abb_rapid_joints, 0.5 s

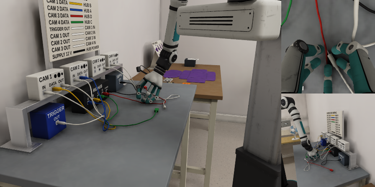R joints 5 73 89 68 35 30, 588 92 24, 8 53 -84, -12 -83 -54, 37, tips 0 -27 146, 24 -8 145, 16 22 145, -15 20 145, -23 -7 145. Torso joints 930. Base. Camera -434 651 401, 84 -45 -29, -47 -88 0
MoveAbsJ [4.8,73.2,89.5,68.2,35.4,30.4], vmax, fine, tool0;
g_MoveTo 36.9;
Set_thumb [0.0,-27.0,145.5];
Set_index [24.1,-7.8,145.4];
Set_middle [15.6,21.7,145.2];
Set_ring [-15.4,20.4,144.9];
Set_little [-23.3,-7.3,145.5];
Set_torso [930.0];
Set_base [0.0,0.0,0.0];

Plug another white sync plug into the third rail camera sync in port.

MoveAbsJ [5.8,75.4,87.1,66.9,36.3,30.9], vmax, fine, tool0;
g_MoveTo 19.4;
Set_thumb [0.0,-19.0,146.6];
Set_index [17.2,-5.8,146.4];
Set_middle [9.4,12.8,146.3];
Set_ring [-9.3,13.2,147.0];
Set_little [-17.0,-5.8,146.6];
